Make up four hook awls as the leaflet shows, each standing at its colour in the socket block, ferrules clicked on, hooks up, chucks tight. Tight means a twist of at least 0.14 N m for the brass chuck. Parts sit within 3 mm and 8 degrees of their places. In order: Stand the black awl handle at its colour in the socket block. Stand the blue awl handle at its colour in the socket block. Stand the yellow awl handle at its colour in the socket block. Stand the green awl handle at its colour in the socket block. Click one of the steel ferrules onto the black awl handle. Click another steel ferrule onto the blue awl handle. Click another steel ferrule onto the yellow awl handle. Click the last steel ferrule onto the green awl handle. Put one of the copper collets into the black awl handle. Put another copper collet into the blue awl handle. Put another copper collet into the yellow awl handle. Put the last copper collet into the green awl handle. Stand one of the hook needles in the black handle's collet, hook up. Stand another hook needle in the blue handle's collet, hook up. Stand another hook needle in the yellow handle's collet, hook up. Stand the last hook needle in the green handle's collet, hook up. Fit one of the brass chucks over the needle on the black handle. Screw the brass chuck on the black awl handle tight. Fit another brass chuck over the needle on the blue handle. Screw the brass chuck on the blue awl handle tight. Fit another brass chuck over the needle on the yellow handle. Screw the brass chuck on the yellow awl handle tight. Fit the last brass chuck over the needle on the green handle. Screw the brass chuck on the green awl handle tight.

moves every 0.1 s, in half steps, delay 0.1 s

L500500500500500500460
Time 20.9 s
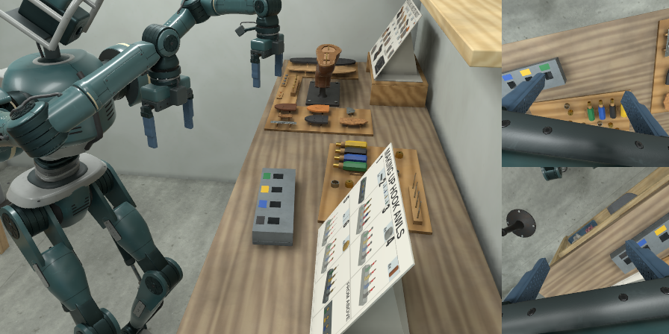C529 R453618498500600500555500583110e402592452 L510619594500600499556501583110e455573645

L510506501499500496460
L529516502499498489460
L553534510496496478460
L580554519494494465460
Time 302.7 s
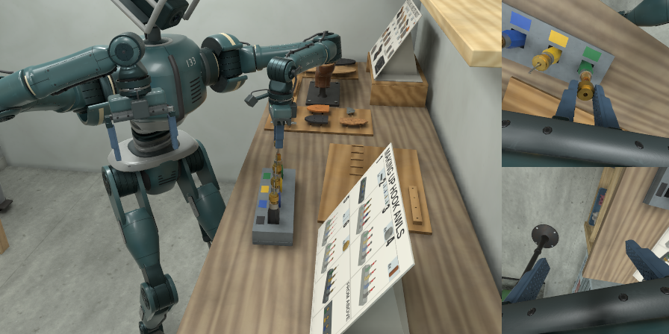C529 R443618477508599488594496535110e368588481 L517653555497600499490501600022e557601620

L500528506502500501500
L501534504514500502500
L500532500524500503500
L498524499524500503500
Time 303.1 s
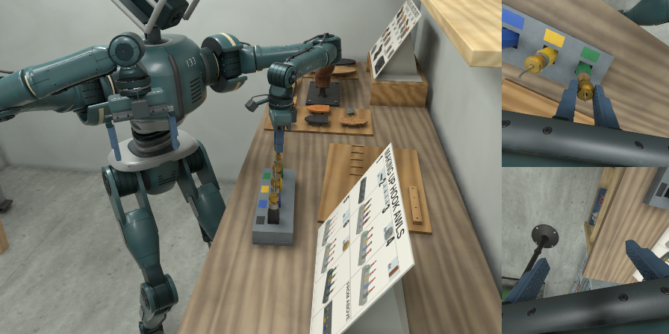C529 R443618477508599488594496535110e368588481 L517657556497600503490497599022e557603619

L499514502518500503500
L500508506510500501500
L500508506502500501500
L500510506492500500500
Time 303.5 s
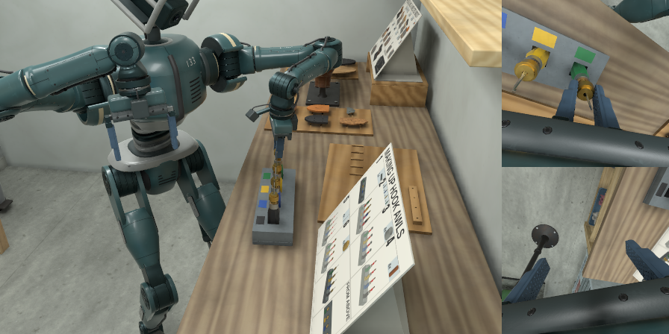C529 R443618477508599488594496535110e368588481 L516660556495599516491484598022e557604612

L499510504484500497500
L499510502480500498500
L500510500480500498500
L500510500485500500500
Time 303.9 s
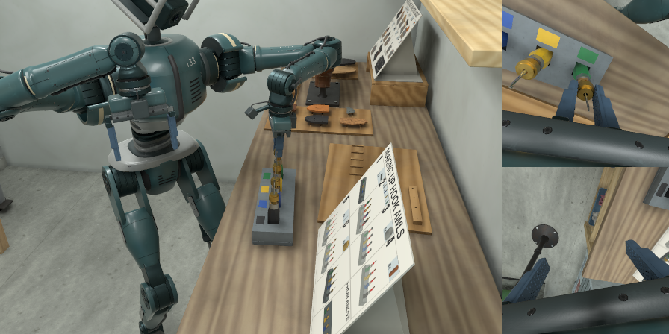C529 R443618477508599488594496535110e368588481 L516660556497600505490494599022e557604617

hold
hold
L499502502
L501498502501500498500
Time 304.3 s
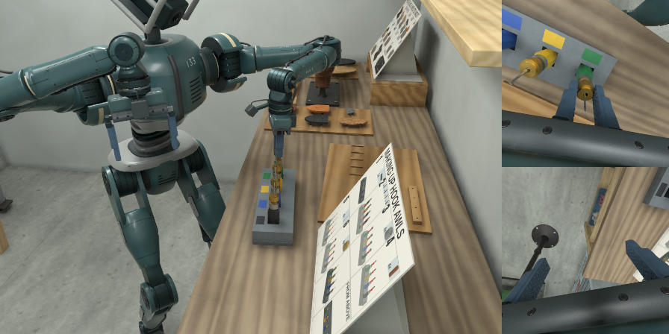C529 R443618477508599488594496535110e368588481 L516660556497600498490501600022e557605621

L499496502495500488500
L500496500490500478500
L500502500490500476500e499484489
L502508501492500483500
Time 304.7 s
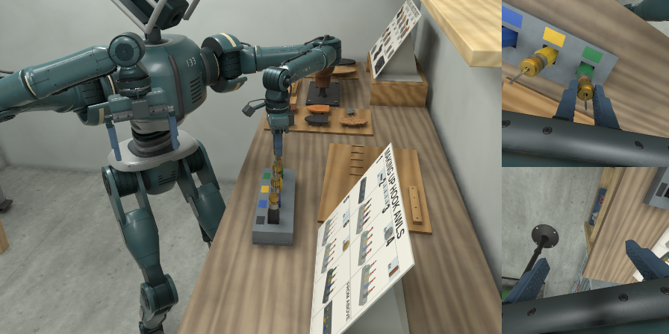C529 R443618477508599488594496535110e368588481 L516660556505600495491505599022e557604620

L502508499497500491500
L505508497501500498500
L505508497504500507500
L502510501508500517500
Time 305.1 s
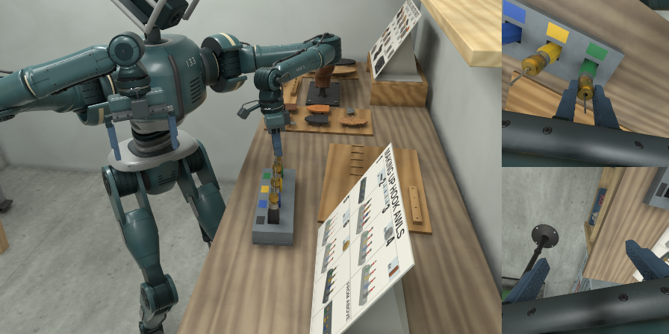C529 R443618477508599488594496535110e368588481 L517660556513599492491510599022e557603619

L499510502510500522500
L499510502510500524500
L501510502508500515500
L501510502
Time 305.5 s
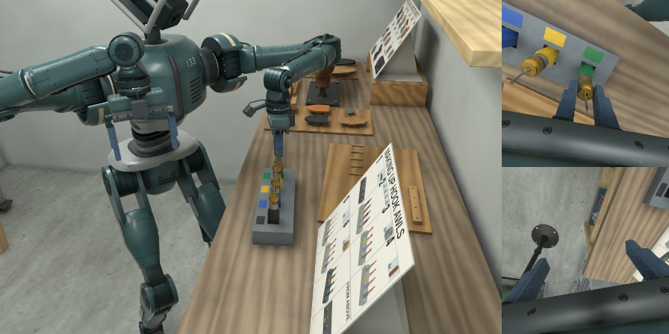C529 R443618477508599488594496535110e368588481 L517660556500600497491503600022e557604621

hold
L499510502501500502500
hold
hold
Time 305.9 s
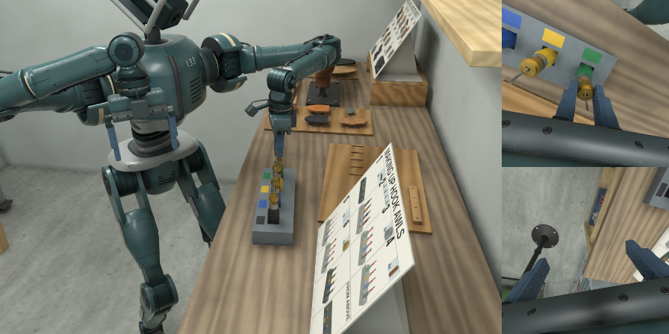C529 R443618477508599488594496535110e368588481 L517660556498600498491501600022e557604621

L501504502
L501498502499500502500
L502498501488500505500
L500498500478500510500
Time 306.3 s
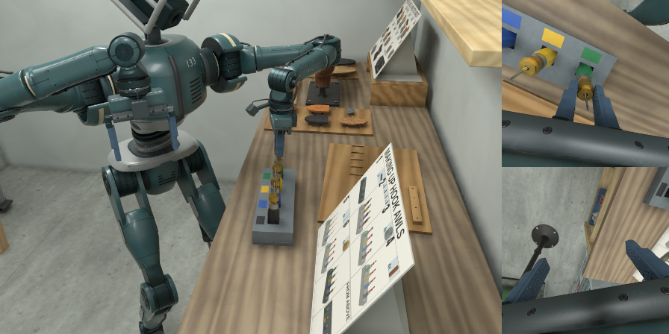C529 R443618477508599488594496535110e368588481 L517660556496600497491502600022e557604621

L500504500478498510500
L501506498483500508500
L499506496491500503500
L499506496
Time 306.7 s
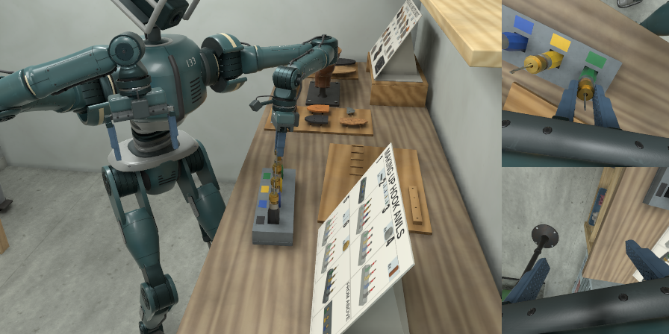C529 R443618477508599488594496535110e368588481 L517661556490598484490515598022e556607631

L499506498509500497500
L500506500519500493500
L500508500524500490500
L501508502524500490500
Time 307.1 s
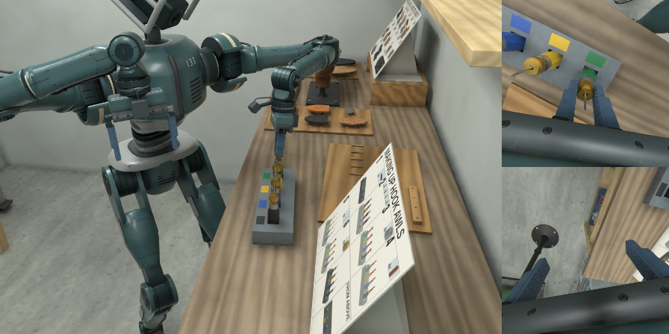C529 R443618477508599488594496535110e368588481 L517661556493599491490509599022e557606628

L501504502514500494500
hold
hold
L501506502502548501500
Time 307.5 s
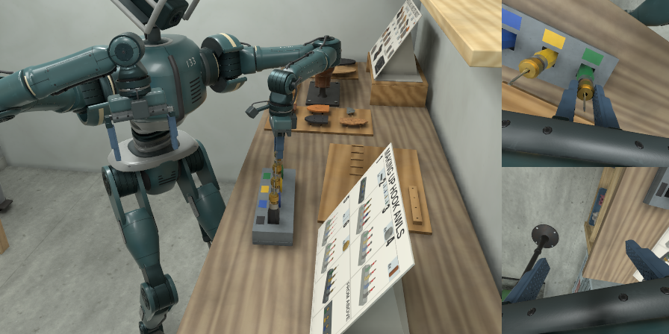C529 R443618477508599488594496535110e368588481 L517661556497600498490501600022e557605621

L500508500502594501500e502500494
L502508501502618499500e500500485
L502508501501620498500e501502490
L502508501500620500500e500504492
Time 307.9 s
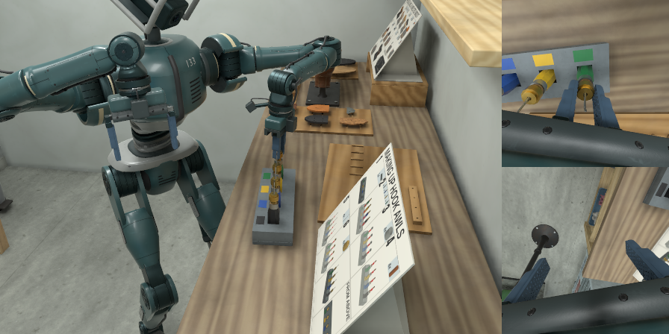C529 R443618477508599488594496535110e368588481 L517661556497600501552501586022e557605619

L502508501500620500500e500506492
L502508501501620498500e500502492
L502508501501620498500
L502508501500620500500
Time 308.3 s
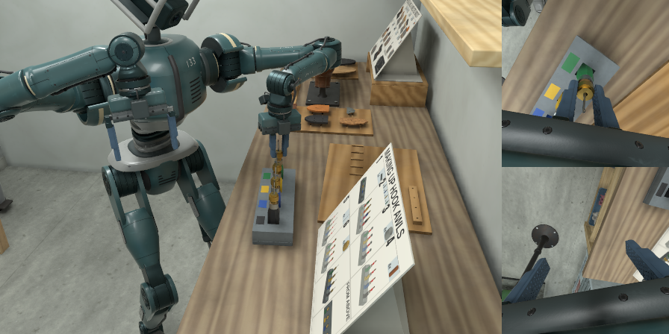C529 R443618477508599488594496535110e368588481 L517661556499600503599501517022e557605618

L502508501500620500500
L500508500500620500500e500504494
L500506500501620498500e501496498
L500508500500620500500
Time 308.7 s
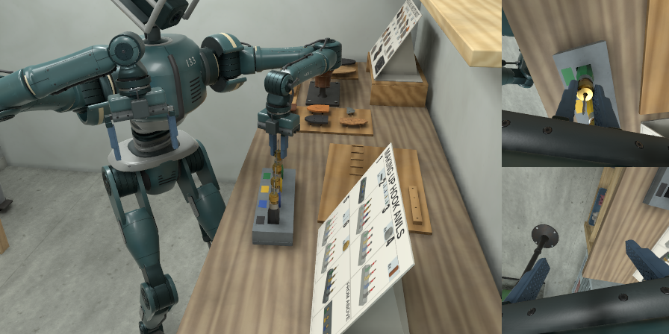C529 R443618477508599488594496535110e368587481 L517661555501600503577501437022e557606617

L499506502500620500500
L499506502500620500500
L499506502500620500500
L500506500502622501500e501502504
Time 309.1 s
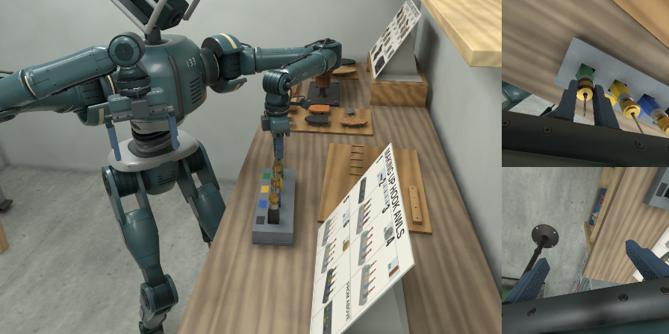C529 R443618477508599488594496535110e368588481 L517661555503600501503500400022e557606618

L500506500502622501500
L500506500500620500500
L500506500500620500500
L500506500500620500500e498500506
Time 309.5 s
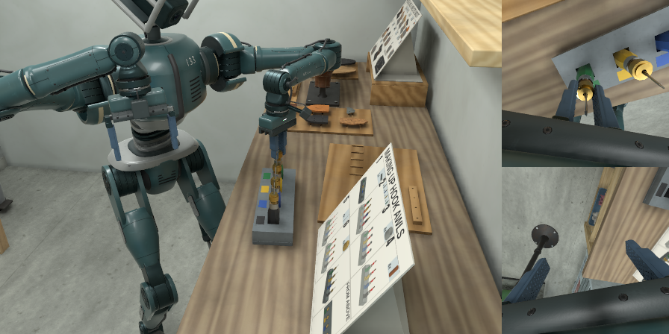C529 R443618477508599488594496535110e368587481 L517661555503600498426501433022e557607619

L499506502500620500500
L499506502500620500500
L499506502502612501500
L499506502502574501500
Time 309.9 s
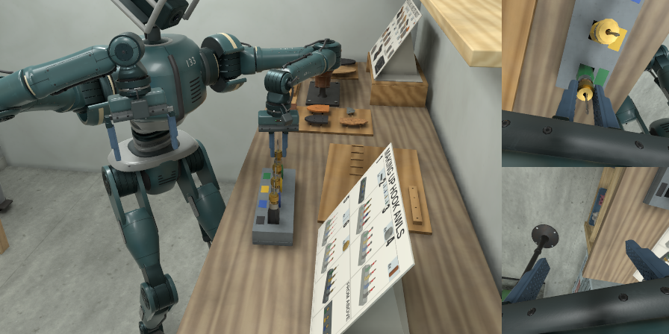C529 R443618477508599488594496535110e368588481 L517661555501600497401501511022e557607621

hold
hold
hold
L500500500500500500500
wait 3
L500500500500500500515
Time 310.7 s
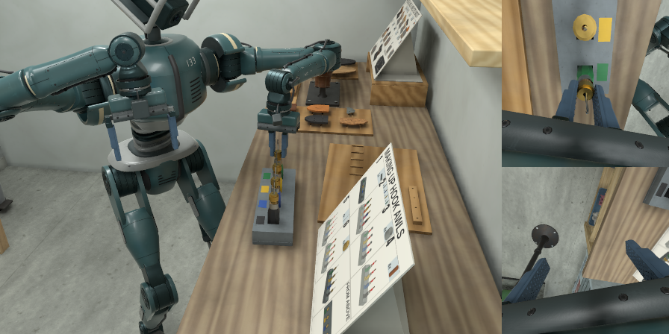C529 R443618477508599488594496535110e368588481 L517661555500600497405501532022e557608621

L500500500500500500512
hold
hold
L500500500502484501500
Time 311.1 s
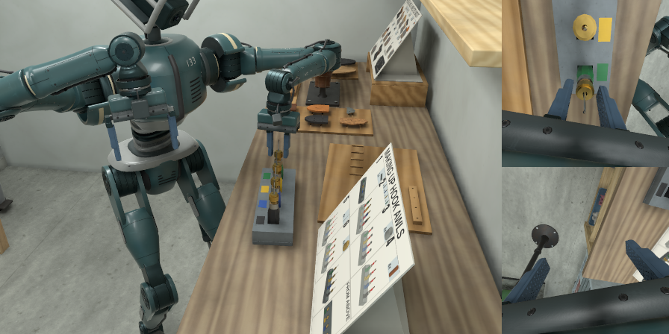C529 R443618477508599488594496535110e368588481 L517661555500600497405501532034e557608621

L500498500502444501500
L500496500500406500500
L501498498500390500500
L501500498500388500500e501494496
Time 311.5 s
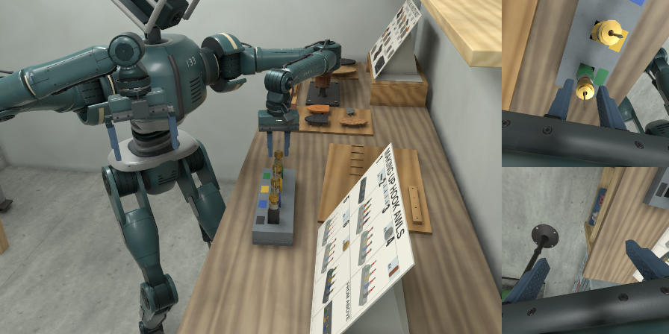C529 R443618477508599488594496535110e368588481 L517661555501600497401501487034e557608620

L500500500500388500500
L499500502500388500500
L500500500500388500500
L500500500500388500500e500492494
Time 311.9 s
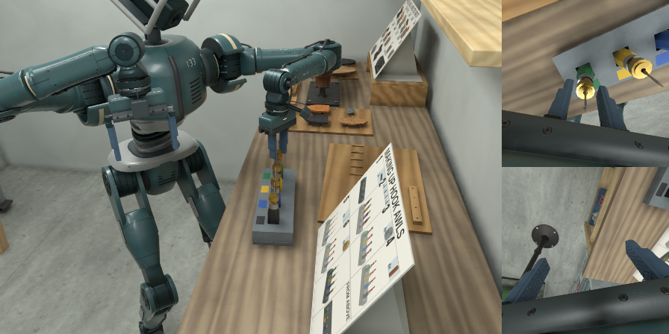C529 R443618477508599488594496535110e368588481 L517661555502600499442501419034e557608619

L500500500500388500500
L500500500499388502500
L500502500499388502500
L500500500500388500500
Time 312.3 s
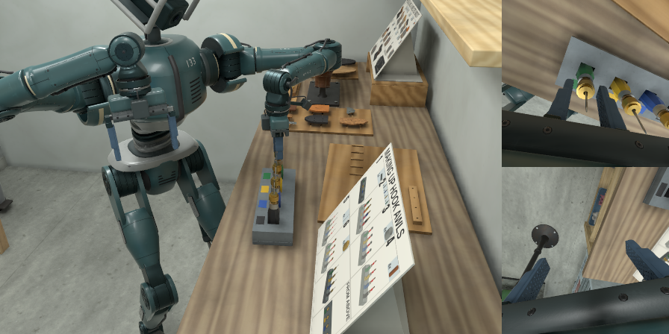C529 R443618477508599488594496535110e368588481 L517661555502600501518500402034e557607618

L500500500500390500500e499494496
L500500500499390502500
L500500500499388502500
L500500500500386500500
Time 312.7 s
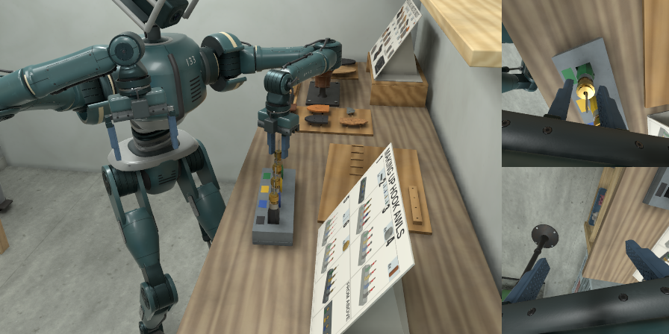C529 R443618477508599488594496535110e368587481 L517661555500600501584501445034e557606618

L500498500500388500500e498494499
L499500502500388500500
L499500502500388500500
L500500500500388500500
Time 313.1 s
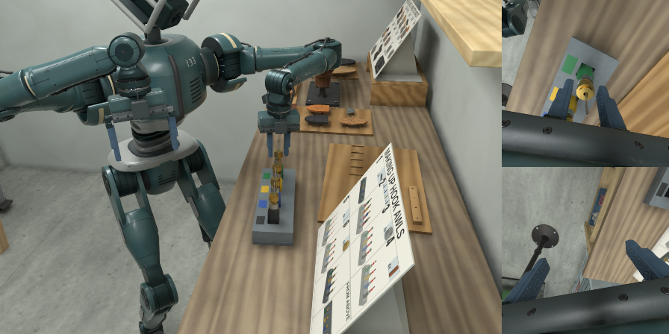C529 R443618477508599488594496535110e368588481 L517661556499600501597500523034e557606618

L500500500498388499500e499494504
L500500500498388499500
L500498500500388500500
L502500501500388500500
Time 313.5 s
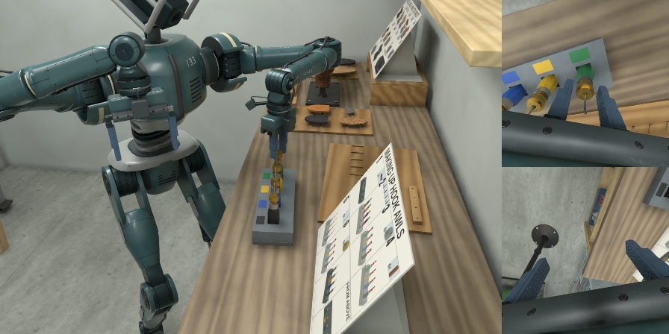C529 R443618477508599488594496535110e368587481 L517661556499600500551501586034e557605619

L502500501501388498500e501494504
L499500502501388498500
L498500499501388498500
L500500500500406500478
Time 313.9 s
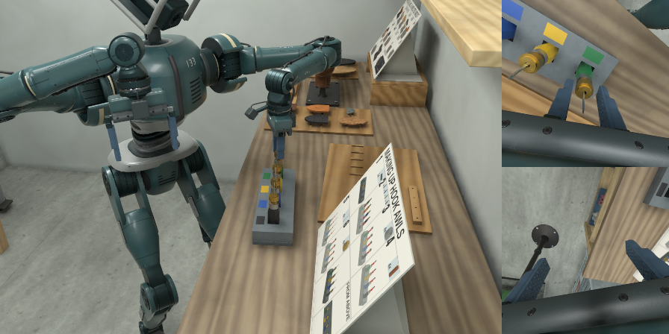C529 R443618477508599488594496535110e368588481 L517661556500600500472500596034e557605619

L500500500500446500500
hold
L500500500500498500500
L500500500500518500500
